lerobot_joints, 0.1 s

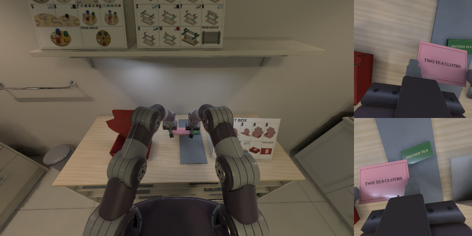R joints -10 43 18 77 -9 26 20, 593 -112 118, 29 -2 -96, -4 -100 1, 0. L joints -17 55 -2 82 -10 28 23, 599 43 118, 29 0 -96, -3 -100 -1, 0. Torso joints 701. Base. Camera 26 -1 801, 72 0 -69, -1 -100 0
{"right_j1.pos": -9.9, "right_j2.pos": 42.8, "right_j3.pos": 17.9, "right_j4.pos": 76.6, "right_j5.pos": -9.2, "right_j6.pos": 26.2, "right_j7.pos": 19.7, "right_grip.pos": 0, "left_j1.pos": -17.1, "left_j2.pos": 55.2, "left_j3.pos": -1.8, "left_j4.pos": 82.2, "left_j5.pos": -10.3, "left_j6.pos": 28.2, "left_j7.pos": 23.5, "left_grip.pos": 0, "t1.pos": 701.1, "forward.pos": 0.0, "left.pos": 0.0, "turn_left.pos": 0.0}

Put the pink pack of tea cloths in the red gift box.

{"right_j1.pos": -11.5, "right_j2.pos": 37.7, "right_j3.pos": 18.9, "right_j4.pos": 82.5, "right_j5.pos": -5.6, "right_j6.pos": 30.3, "right_j7.pos": 18.3, "right_grip.pos": 0, "left_j1.pos": -17.3, "left_j2.pos": 50.1, "left_j3.pos": -0.7, "left_j4.pos": 88.1, "left_j5.pos": -5.7, "left_j6.pos": 32.3, "left_j7.pos": 19.9, "left_grip.pos": 0, "t1.pos": 701.1, "forward.pos": 0.0, "left.pos": 0.0, "turn_left.pos": 0.0}
